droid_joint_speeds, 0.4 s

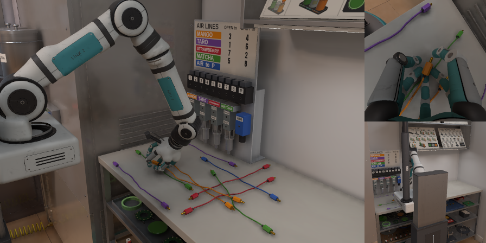R joints 11 50 106 47 55 -45, 506 67 32, -16 64 -75, 98 1 -21, 27, tips 0 -26 147, 38 -15 150, 10 19 149, -9 13 146, -12 -4 147. Torso joints 764. Base. Camera -84 -932 594, 55 77 -32, 81 -58 0

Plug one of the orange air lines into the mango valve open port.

[0.00, 0.00, 0.00, 0.00, 0.00, 0.00, 0.92, 0.000, 0.030, -0.002, -0.021, 0.014, 0.003, -0.007, -0.025, -0.004, 0.000, 0.000, 0.000, 0.000, 0.000, 0.000, 0.000, 0.000, 0.000, 0.000]
